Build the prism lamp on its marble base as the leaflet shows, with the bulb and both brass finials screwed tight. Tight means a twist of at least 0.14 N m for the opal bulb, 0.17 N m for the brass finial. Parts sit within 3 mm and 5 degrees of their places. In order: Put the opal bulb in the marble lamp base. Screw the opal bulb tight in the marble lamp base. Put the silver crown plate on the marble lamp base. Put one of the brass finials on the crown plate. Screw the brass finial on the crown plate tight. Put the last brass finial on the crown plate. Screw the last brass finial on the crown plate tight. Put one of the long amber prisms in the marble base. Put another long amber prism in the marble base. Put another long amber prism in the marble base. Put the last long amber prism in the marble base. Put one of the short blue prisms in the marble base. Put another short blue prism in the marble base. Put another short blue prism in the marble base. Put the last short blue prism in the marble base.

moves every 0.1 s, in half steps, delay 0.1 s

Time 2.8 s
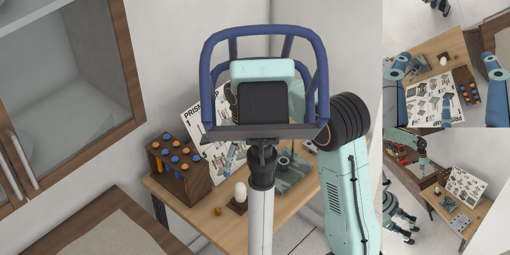C544 R513786513500600500402500518142t500418647i571541647m429541647e556690445

hold
B502499503
B506497511
B512494523
B518492534
B524490544
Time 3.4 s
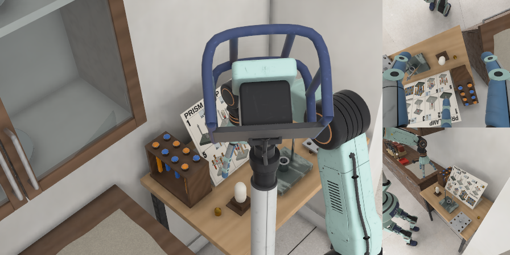C544 R511786513500600500401500514142t500418647i571541647m429541647e557690447

B529488553
B534486561
B538484569
B540483573
B542483577
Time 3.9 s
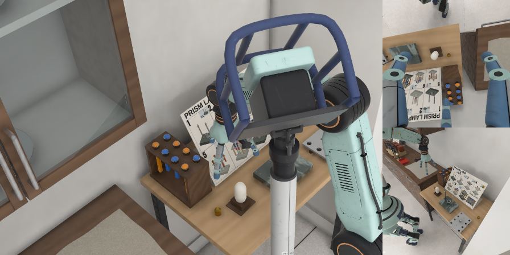C544 R502786514500600500400500493142t500418647i571541647m429541647e560690459

B543483578
B543483579
B542483576
B540484574
B537485569
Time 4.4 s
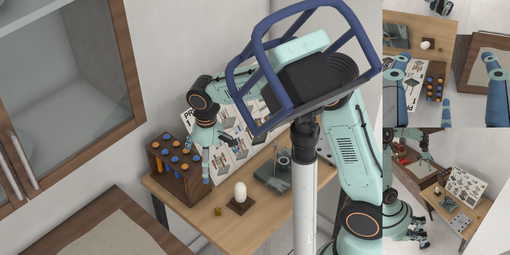C544 R487786513500600500407500462142t500418647i571541647m429541647e560690477

B534486562
B529487553
B524489544
B519492535
B513495524
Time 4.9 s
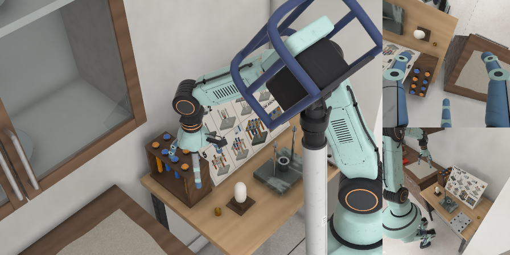C544 R478786509500600500417500444142t500418647i571541647m429541647e556690490

B507497513
hold
hold
hold
hold
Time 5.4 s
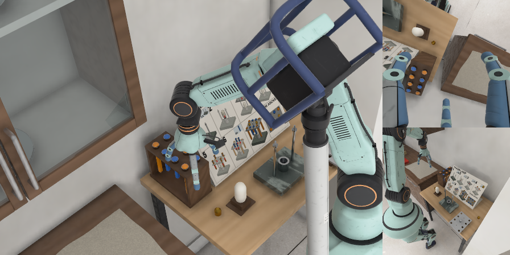C544 R476786508500600500419500441142t500418647i571541647m429541647e555690492

hold
R514516508500498500500t500512500i490494500m510494500
R530536518500496500500
R548554530500492500500t500510499i491495499m509495499
R562568540500488500500t500507499i491495499m509495499
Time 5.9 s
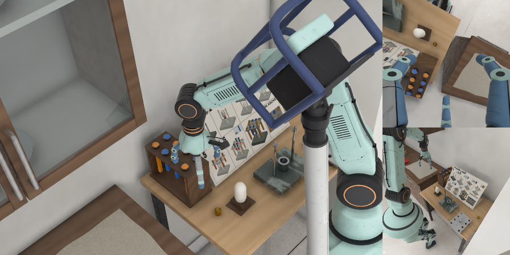C544 R479789510500600500420500440129t500428647i563536647m437536647e556690493

R568572546500484500500t500506500i490495500m510495500
R570574548500482500500t500505500i489494500m511494500
R570576546502480500500t500506500i489494500m511494500
R566578544502480500500t500507500i490494500m510494500
R560578540502482500500t500508500i490494500m510494500
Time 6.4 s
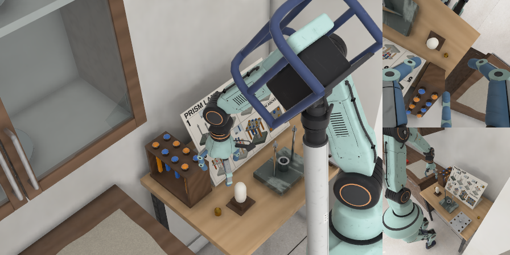C544 R497809522500600499430499428100t500437647i548528647m452528647e558690497

R556582538502484498500t500508500i496497500m504497500
R546580532500488498500t500509500i496497500m504497500
R534572526500492500500t500509500i497498500m503498500
R518550514502496500500t500509500
R508528502502498500500i491495499m509495499
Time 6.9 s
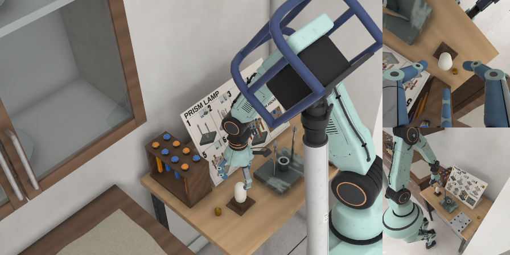C544 R510831532500600499440499420077t500451647i539522647m461522647e551695507

R502514498i499500500m501500500
Rt500507499i492496499m508496499
R500502500t500501500i503502500m497502500
hold
hold
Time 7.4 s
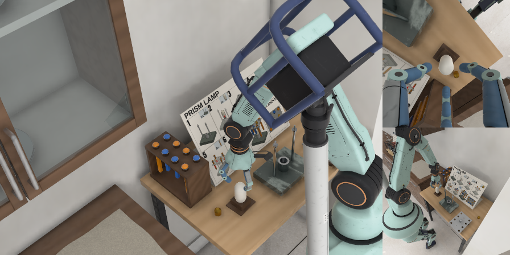C544 R511835532500600500441500419063t500459646i534520646m466520646e549697509

R498514500
R498528500
R498538502
R498540502
R500532500
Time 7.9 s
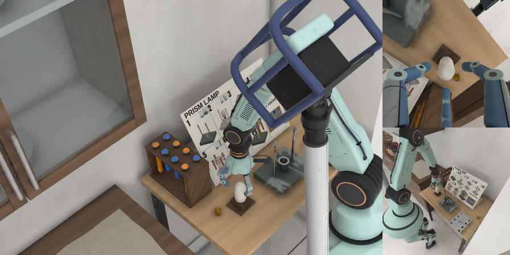C544 R511840532500600500441500419069t500458647i537521646m463521646e545700511

R500524498
R500514498
hold
hold
R500500500
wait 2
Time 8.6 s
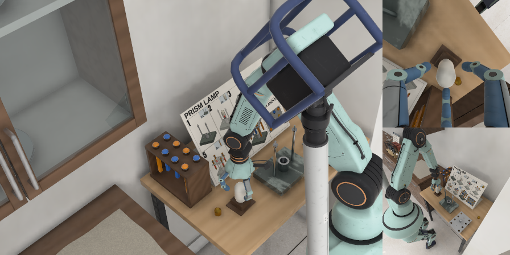C544 R511846532500600500441500419069t500458647i537521646m463521646e541704514

Rt500505500i496498500m504498500
hold
Rt500505500i496498500m504498500
Rt500505500i496498500m504498500
Rt500505500i496498500m504498500
Rt500505500i496498500m504498500
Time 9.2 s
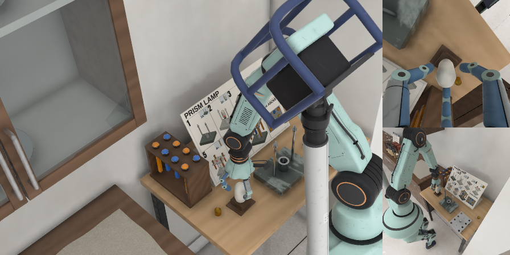C544 R511846532500600500441500419057t500465647i532519646m468519646e541704514

Rt500505500i496498500m504498500
Rt500505500i497498500m503498500
Rt500505500i497498500m503498500
Rt500505500i497498500m503498500
Rt500505500i497498500m503498500
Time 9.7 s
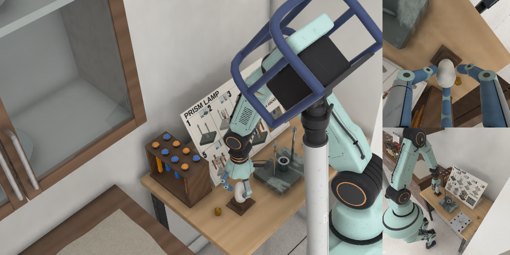C544 R511846532500600500441500419044t500472647i527516646m473516646e541704514

Rt500505500i497498500m503498500
Rt500505500i497498500m503498500
Rt500501500i497498500m503498500
Rt500503499i497498499m503498499
Rt500509496i489493496m511493496
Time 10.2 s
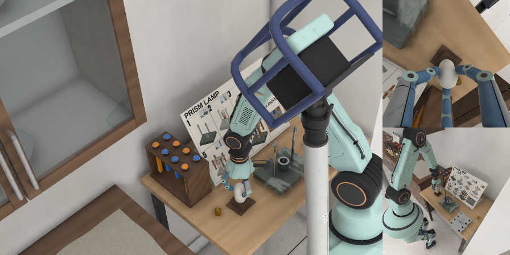C544 R511846532500600500441500419037t500477647i524514647m476514647e541704514

R500494500t500516492i482490491m518489491
R500486500t500516492i480489490m520489490
R500474500
R500462500t500515494
R500460500
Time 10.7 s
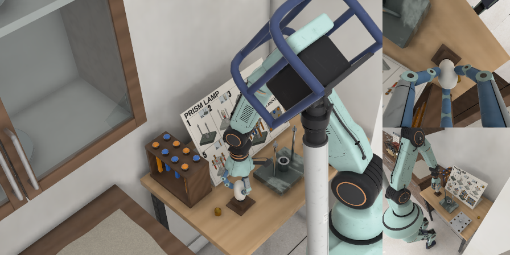C544 R511842532500600500441500419034t500479646i523514646m477514646e543702512

R500468500
R500482500
hold
hold
hold
R500480500
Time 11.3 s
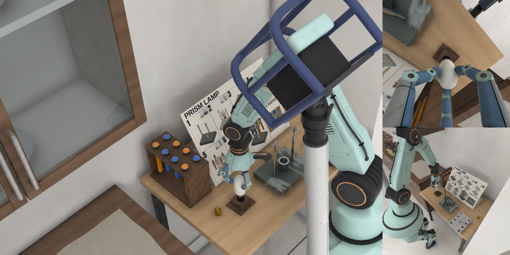C544 R511836532500600500441500419034t500479646i523514646m477514646e548698509

R500456502
R504430502500498500500
R508414506500496500500
R518408516500492500500
R532412528500488498500
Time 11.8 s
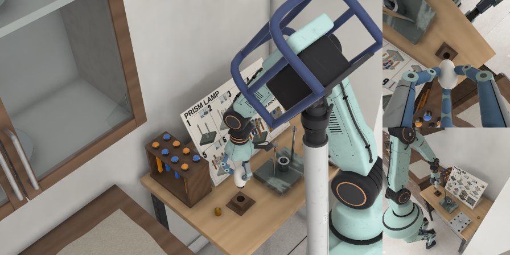C544 R511825532500600500442500419034t500479646i523514646m477514646e557692503

R548424536500486498500
R558432544500484500500
R566446550500482498500
R570454554500482498500
R570456552500482498500
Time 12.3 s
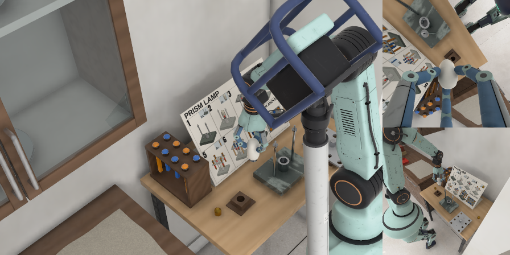C544 R523803541499600500453500412034t500479646i523514646m477514646e573685494

R572454552500484498500
R576458556500484498500
R576468558502486498500
R564490552502490498500
R550510542500492498500
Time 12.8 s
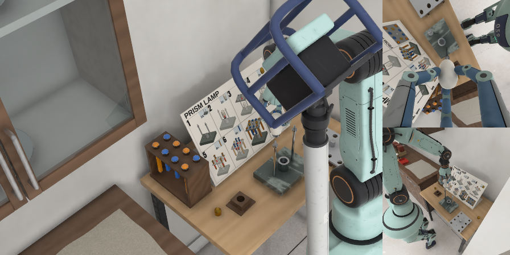C544 R542791556499600500467499406034t500479646i523514646m477514646e578684490

R528518526
R510516508
R502510500
R500506502
R500504502
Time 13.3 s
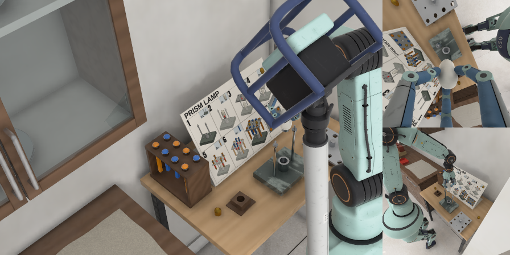C544 R551793564500600500471500404034t500479646i523514646m477514646e577685494

hold
hold
hold
R500516500
R500538500
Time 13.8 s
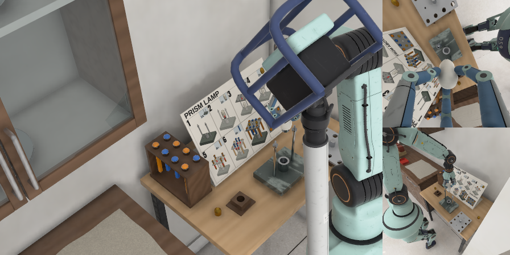C544 R551794564500600500471500404034t500479646i523514646m477514646e577685495

R500562500
R500582500
R500594500
R500594500
R500580500
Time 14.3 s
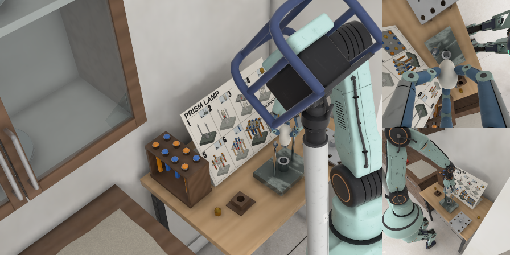C544 R551815564500600500471500404033t500479646i523514646m477514646e573689506

R498566498
R498540498
R500520500
R502508500
R502504500
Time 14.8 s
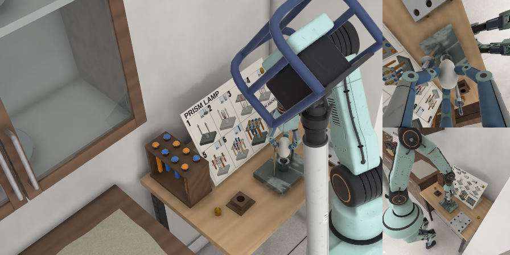C544 R551827564500600500471500404033t500479646i523514646m477514646e568694516

R500502500
hold
R500500500
hold
Rt500514494i481490491m520490490
hold
R500502500
R500508500
R500514500500502500500
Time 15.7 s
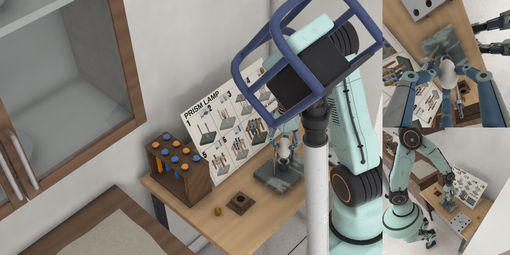C544 R551828564500600500471500404033t500479646i523514646m477514646e568694517

R500518500
R500520500
R500516500
R500512500
R500508502
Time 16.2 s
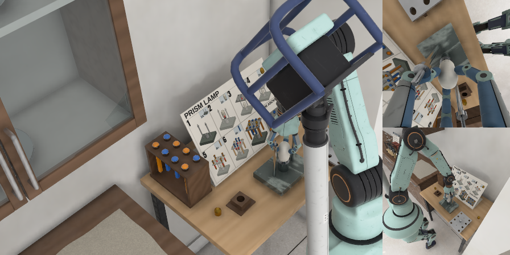C544 R551833564500600500471500404033t500479646i523513646m477514646e567696520

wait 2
Rt500512495i485494494m515493494
Rt500504498i495498498m505498498
Rt500499500i501501500m499501500
Rt500497500i503502500m497502500
Rt500496500i504503500m496503500
Rt500480499i515510500m485509500
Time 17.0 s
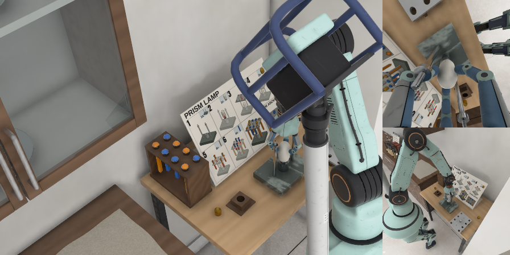C544 R551833564500600500471500404038t500475647i525513646m475514646e566696521

Rt500468499i523514501m476514501
Rt500464499i530518501m470518501
Rt500472500i524514500m475514500
Rt500486500m486508499
Rt500494500
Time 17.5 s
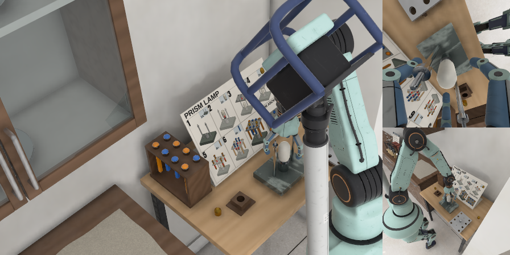C544 R551833564500600500471500404112t500436647i555532647m444532647e566696521

hold
hold
hold
R498500502
R488496512
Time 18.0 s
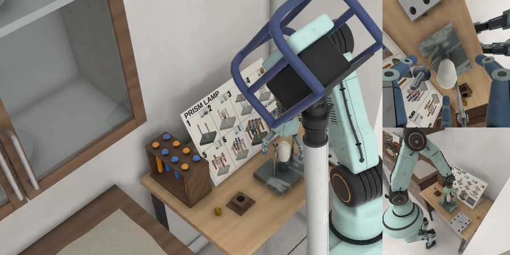C544 R551833564500600500471500404124t500430647i561535647m439535646e566696521

R476492524
R468494532
R470498532
R478500528500508500500
R490500522502518500500
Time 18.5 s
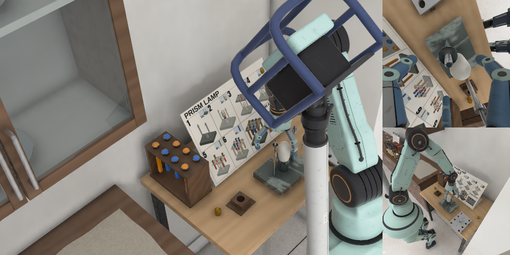C544 R546832569500600500471500404125t500430647i561535647m439535646e564699524

R504502516502534500500
R516500514500552500500
R530500514500578500500i496499501
R540500512500600500500
R548500506500612500500i495499501
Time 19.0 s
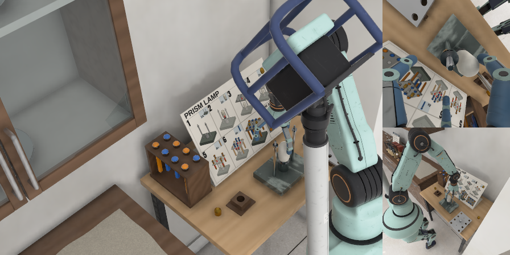C544 R547832575500600500434500424127t500430647i564536646m439535646e565700526

R550500496500614500500i494499501
R546500486502614500500
R540500480502612500500i493499502
R534500470500614500500i491499502
R526500464500614500500i490498502
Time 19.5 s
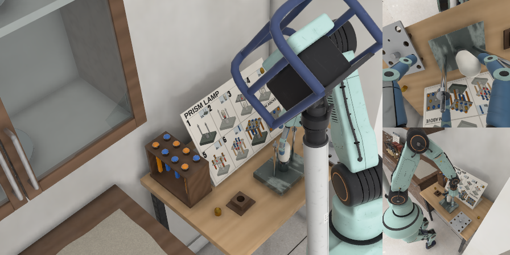C544 R560832573500600500402500520128t500429647i566536645m439535646e570698525

R518500458500612500500i488498502
R510498456500612500500
R500500454498614500500i487497503
R490500454498612500500i486496503
R480500456498614500500i486496503
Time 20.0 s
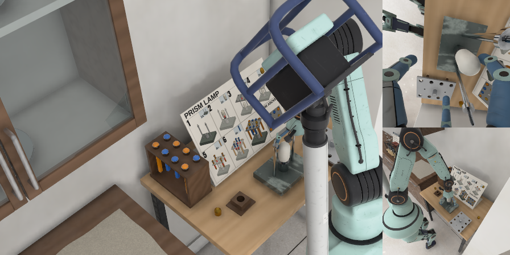C544 R563832563500600500460500591128t500429647i565537646m439535646e572694519

R472500458500612500500i486495502
R464500466500614500500
R458502472498614502500i487494502
R454502482498612502500
R454502492500612500500i488493502
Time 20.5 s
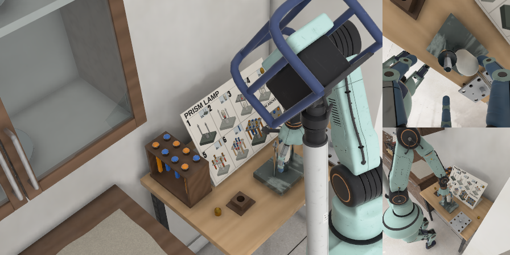C544 R555833553500600500569500572126t500429647i561538646m439535646e569693515

R454502502500614500500
R456502512498614502500i488493502
R460502522498614502500i487493502
R466502528500610500500
R476500524500586500500
